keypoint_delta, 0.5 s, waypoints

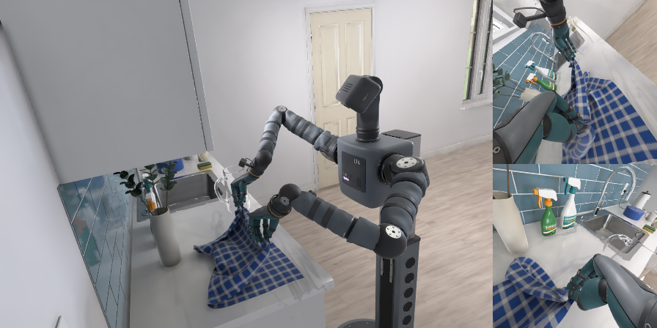R -105 531 1074, -21 92 -33, -76 6 65, 0, tips 13 39 123, 21 47 125, 3 50 126, -13 47 122, -28 49 109. L -8 530 808, -21 98 -3, 51 9 -86, 0, tips 15 -41 124, 22 -52 126, 2 -47 125, -12 -47 121, -28 -49 109. Camera 673, -4 32 95, 99 13 0

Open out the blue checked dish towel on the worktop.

R565546497534516546535515548t506532484i497481490m502488493r500500500l500500500 L556551518551503505553507506t505466481i496524488m503509495r500500500l501500500
